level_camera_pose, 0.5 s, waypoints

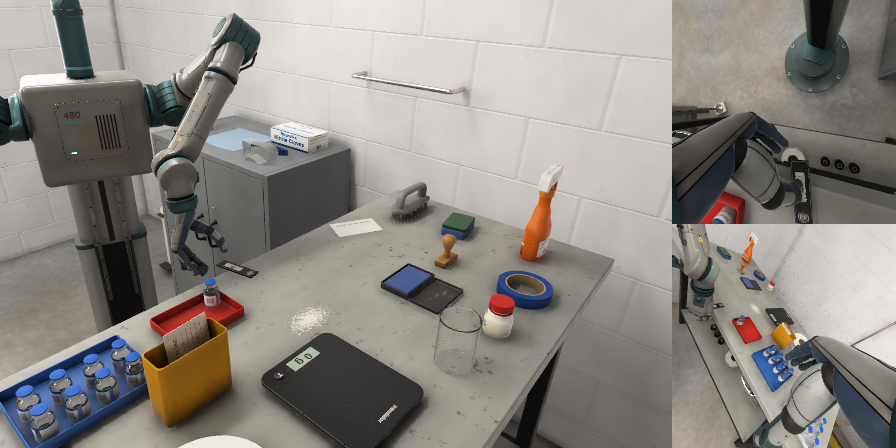R -614 268 693, 0 100 0, 96 0 -27, 93, tips 15 -10 122, 21 103 119, 4 105 123, -13 105 119, -28 101 98. L -271 569 951, 71 71 0, 70 -70 14, 49, tips 15 -16 122, 21 -81 123, 4 -80 123, -12 -79 120, -28 -82 106. Camera 591, 1 45 89, 100 -2 0
R346567423500600500596500473093t500500500i500500500m500500500r500500500l500500500 L432642488571571500570430514049t500500500i500500500m500500500r500500500l500500500

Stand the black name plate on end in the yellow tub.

L433646488584552487552415494029t501490499i500508500m500506499r500503500l500504500
